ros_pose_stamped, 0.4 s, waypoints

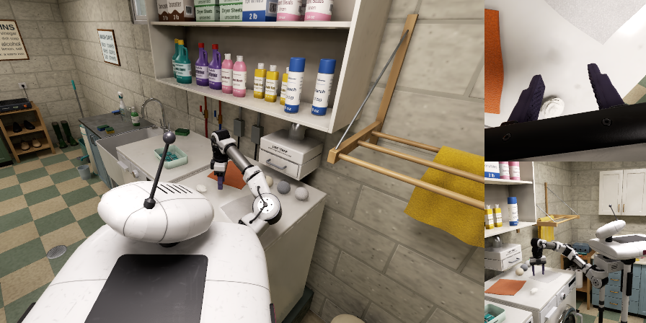R 696 -81 89, 0 1 -100, -100 8 0, 56. Camera -225 -146 702, 88 -3 -48, -1 -100 3
pose: {position: {x: 0.6962, y: -0.0806, z: 0.0889}, orientation: {x: -0.680, y: 0.734, z: 0.002, w: 0.002}}
gripper: {position: 0.0558}

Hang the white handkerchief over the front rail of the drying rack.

pose: {position: {x: 0.6835, y: -0.1302, z: 0.0670}, orientation: {x: -0.494, y: 0.870, z: 0.001, w: 0.003}}
